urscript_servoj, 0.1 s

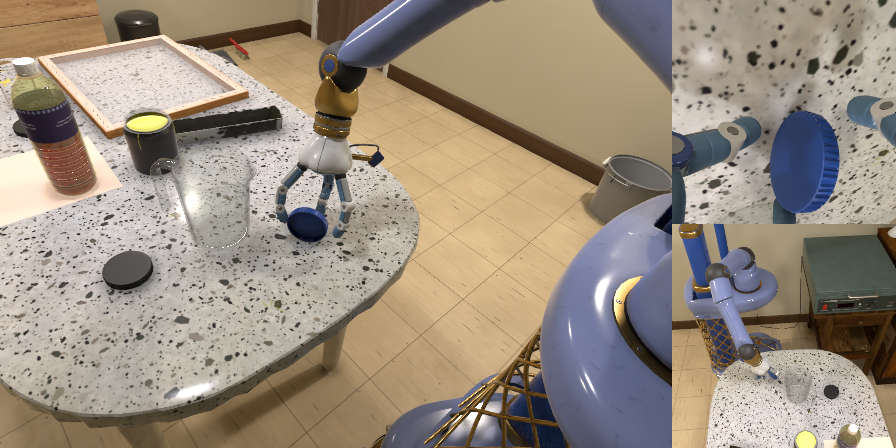R joints 109 63 32 83 -16 50 -111, 146 -495 41, 29 17 -94, 80 50 33, 76, tips 0 -26 147, 48 27 147, -48 28 147. Torso joints 530. Camera 508 -92 530, -53 -51 -68, -75 66 9
servoj([1.9008, 1.1056, 0.5597, 1.4460, -0.2711, 0.8665, -1.9359])
rq_move(119)
set_thumb([0.000, -0.026, 0.147])
set_index([0.048, 0.027, 0.147])
set_middle([-0.048, 0.028, 0.147])
set_torso([0.530])

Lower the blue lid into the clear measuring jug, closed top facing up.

servoj([1.8081, 1.0061, 0.5039, 1.5334, -0.3305, 0.8047, -1.8464])
set_index([0.048, 0.028, 0.147])
